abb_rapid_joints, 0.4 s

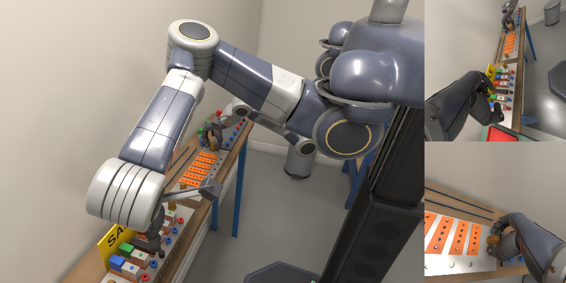R joints 13 11 -39 111 -19 -92 41, 453 -134 40, 0 0 -100, 94 -35 0, 31, tips 15 23 125, 24 69 125, 6 70 126, -10 42 58, -22 41 54. L joints 5 107 105 96 -89 -107 -152, 368 397 177, 0 -1 -100, -58 82 0, 18, tips 17 -23 106, 17 -70 107, 6 -44 74, -10 -40 66, -21 -39 60. Torso joints 674. Base. Camera 156 661 581, 30 -80 -52, -93 -36 2
T_ROB_R: MoveAbsJ [13.4,11.1,-38.5,110.6,-19.1,-92.3,41.3], vmax, fine, tool0;
T_ROB_R: g_MoveTo 30.9;
T_ROB_R: Set_thumb [14.7,23.2,124.6];
T_ROB_R: Set_index [24.2,68.6,125.3];
T_ROB_R: Set_middle [6.3,69.6,125.7];
T_ROB_R: Set_ring [-9.8,41.7,58.5];
T_ROB_R: Set_little [-21.9,40.5,53.8];
T_ROB_L: MoveAbsJ [5.2,107.1,105.3,96.5,-88.5,-106.6,-151.7], vmax, fine, tool0;
T_ROB_L: g_MoveTo 18.4;
T_ROB_L: Set_thumb [16.7,-23.4,106.1];
T_ROB_L: Set_index [16.9,-70.1,107.4];
T_ROB_L: Set_middle [6.0,-43.5,74.2];
T_ROB_L: Set_ring [-10.1,-40.3,66.1];
T_ROB_L: Set_little [-21.3,-38.9,59.7];
Set_torso [673.6];
Set_base [0.0,0.0,0.0];

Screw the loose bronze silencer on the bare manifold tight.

T_ROB_R: MoveAbsJ [23.9,7.5,-33.5,113.3,5.7,-81.9,-1.0], vmax, fine, tool0;
T_ROB_R: g_MoveTo 31.3;
T_ROB_R: Set_thumb [15.3,23.3,124.5];
T_ROB_R: Set_index [24.2,69.8,125.3];
T_ROB_R: Set_middle [6.3,69.4,125.2];
T_ROB_R: Set_ring [-9.8,39.1,64.5];
T_ROB_R: Set_little [-21.7,40.0,58.0];
T_ROB_L: MoveAbsJ [5.2,107.1,105.3,96.4,-88.5,-106.6,-151.7], vmax, fine, tool0;
T_ROB_L: g_MoveTo 18.5;
T_ROB_L: Set_thumb [16.7,-22.6,107.0];
T_ROB_L: Set_index [16.8,-70.1,107.4];
T_ROB_L: Set_middle [6.0,-43.5,74.3];
T_ROB_L: Set_ring [-10.2,-40.3,65.3];
T_ROB_L: Set_little [-21.0,-38.9,59.7];
Set_base [0.0,-0.2,0.0];
